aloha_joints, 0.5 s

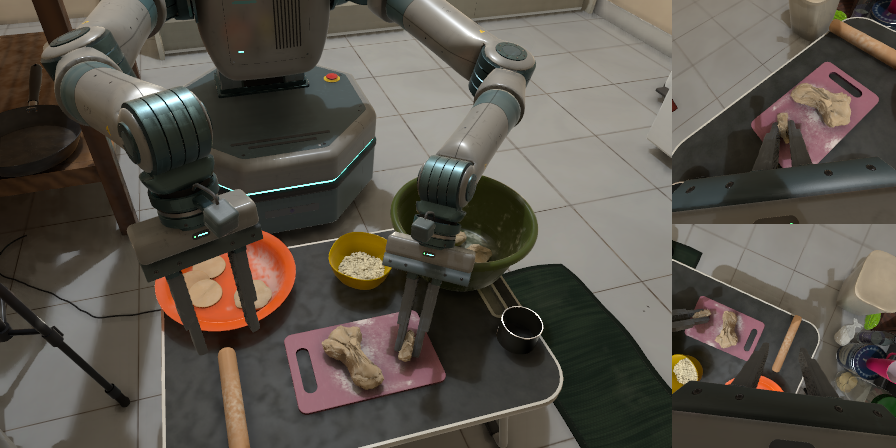R joints 94 14 -74 40 77 -91 10, 862 -187 444, 21 6 -98, 26 -97 0, 56. L joints 80 24 -85 71 72 -55 15, 844 75 285, 46 -32 -83, -57 -82 0, 16. Torso joints 76. Camera 1256 -159 964, -71 20 -68, 27 96 1
[1.388, 0.412, -1.475, 1.235, 1.258, -0.952, 0.258, 0.12, 1.636, 0.245, -1.294, 0.699, 1.343, -1.582, 0.172, 0.43, 0.076]

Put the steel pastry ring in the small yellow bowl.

[1.401, 0.415, -1.470, 1.240, 1.267, -0.966, 0.257, 0.29, 1.636, 0.245, -1.294, 0.699, 1.343, -1.582, 0.172, 0.43, 0.076]
